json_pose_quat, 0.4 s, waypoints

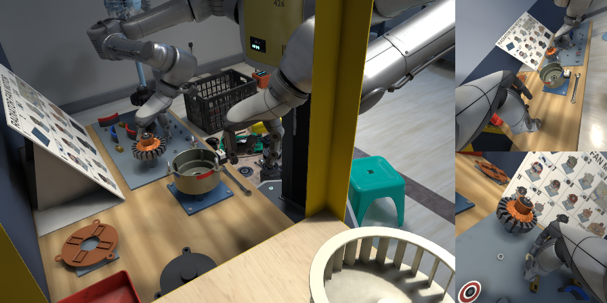R 514 -85 4, 0 0 -100, 97 -26 0, 5, tips 17 36 122, 19 65 123, 7 48 70, -11 45 62. L 550 321 166, 0 0 -100, -58 82 0, 31, tips 13 -18 134, 16 -83 135, 7 -47 80, -11 -44 71. Base. Camera 930 704 553, -53 -63 -56, -72 69 -8
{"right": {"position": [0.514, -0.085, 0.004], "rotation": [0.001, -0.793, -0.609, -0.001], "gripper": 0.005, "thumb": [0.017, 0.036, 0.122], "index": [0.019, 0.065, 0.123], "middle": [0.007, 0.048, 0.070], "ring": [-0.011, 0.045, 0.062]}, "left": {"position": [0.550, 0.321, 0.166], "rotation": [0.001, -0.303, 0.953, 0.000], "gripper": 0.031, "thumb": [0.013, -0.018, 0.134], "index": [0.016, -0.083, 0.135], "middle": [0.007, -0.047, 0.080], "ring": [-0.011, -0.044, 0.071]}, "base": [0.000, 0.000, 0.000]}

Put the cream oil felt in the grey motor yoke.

{"right": {"position": [0.514, -0.085, 0.014], "gripper": 0.000, "thumb": [0.018, 0.042, 0.121], "index": [0.019, 0.061, 0.122], "middle": [0.007, 0.048, 0.069]}, "left": {"index": [0.017, -0.083, 0.135], "middle": [0.006, -0.047, 0.080], "ring": [-0.011, -0.043, 0.071]}}
